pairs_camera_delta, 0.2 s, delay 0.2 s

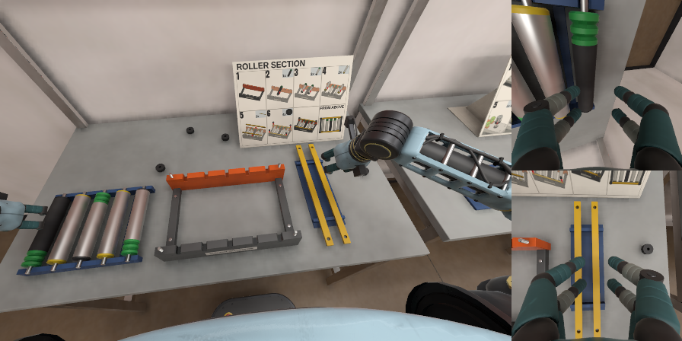R 233 -18 587, 0 20 98, 99 -11 2, 30, tips 19 -23 131, 19 23 131, -19 23 131, -19 -23 131. L -600 128 535, -35 31 88, -93 -4 -36, 46, tips 19 31 131, 19 -31 131, -19 -31 131, -19 31 131. Base. Camera 613, 0 -58 -81

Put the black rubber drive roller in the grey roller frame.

R: position x=+0 y=+0 z=+0 grip=-1 thumb thumb_x=+0 thumb_y=-1 thumb_z=-1 index index_x=+0 index_y=+0 index_z=+0 middle middle_x=+0 middle_y=+0 middle_z=+0 ring ring_x=+0 ring_y=+0 ring_z=+0 | L: position x=+0 y=+13 z=+19 rotation rx=-9.4 ry=+10.5 rz=-6.7 grip=+1 thumb thumb_x=+0 thumb_y=+0 thumb_z=+0 index index_x=+0 index_y=+0 index_z=+0 middle middle_x=+0 middle_y=+0 middle_z=+0 ring ring_x=+0 ring_y=+0 ring_z=+0 | base forward=+0 left=+0 turn_left=+0.0
